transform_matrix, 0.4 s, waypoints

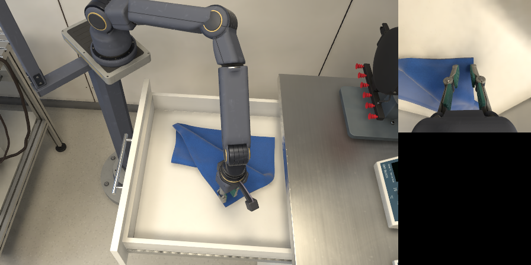R 604 9 796, 0 0 -100, -17 -99 0, 24. Camera 843 -337 1725, -40 38 -83, 66 75 2
matrix: 0.985 -0.172 0.000 0.604 -0.172 -0.985 -0.001 0.009 0.000 0.001 -1.000 0.796; gripper: 0.024

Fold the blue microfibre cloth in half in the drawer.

matrix: 0.985 -0.171 0.001 0.605 -0.171 -0.985 -0.001 0.011 0.001 0.001 -1.000 0.781; gripper: 0.019
